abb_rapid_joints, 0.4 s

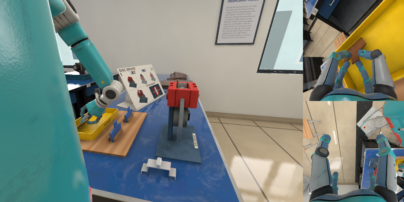R joints 122 62 -69 90 -52 115 155, 365 -206 1383, 0 0 -100, 0 100 0, 126, tips 0 -73 123, 72 0 123, 0 72 123, -72 0 123. L joints 61 90 -120 96 -108 70 75, 161 688 869, -51 50 -70, 70 71 0, 30, tips 0 22 123, 15 0 123, 0 -21 123, -16 0 123. Torso joints 525. Base. Head 57 21. Camera 127 78 1159, 51 78 -35, 84 -55 0
T_ROB_R: MoveAbsJ [121.5,62.4,-68.9,90.2,-51.8,115.2,155.5], vmax, fine, tool0;
T_ROB_R: g_MoveTo 126.1;
T_ROB_R: Set_thumb [0.0,-72.5,123.2];
T_ROB_R: Set_index [72.4,0.0,123.3];
T_ROB_R: Set_middle [0.0,72.4,123.3];
T_ROB_R: Set_ring [-72.4,0.0,123.3];
T_ROB_L: MoveAbsJ [60.8,90.3,-120.0,95.8,-107.6,69.6,74.6], vmax, fine, tool0;
T_ROB_L: g_MoveTo 30.4;
T_ROB_L: Set_thumb [0.0,22.5,122.5];
T_ROB_L: Set_index [14.5,0.0,122.6];
T_ROB_L: Set_middle [0.0,-21.3,122.7];
T_ROB_L: Set_ring [-15.7,0.0,122.8];
Set_torso [525.1];
Set_base [0.0,0.0,0.0];
Set_head [56.7,20.6];

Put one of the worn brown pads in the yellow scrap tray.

T_ROB_R: MoveAbsJ [121.5,62.4,-68.9,90.3,-51.8,115.2,155.4], vmax, fine, tool0;
T_ROB_L: MoveAbsJ [62.1,91.3,-119.5,97.2,-107.6,71.4,74.5], vmax, fine, tool0;
T_ROB_L: g_MoveTo 29.5;
T_ROB_L: Set_thumb [0.0,21.4,123.1];
T_ROB_L: Set_index [21.8,0.0,123.1];
T_ROB_L: Set_middle [0.0,-22.0,123.2];
T_ROB_L: Set_ring [-28.1,0.0,122.2];
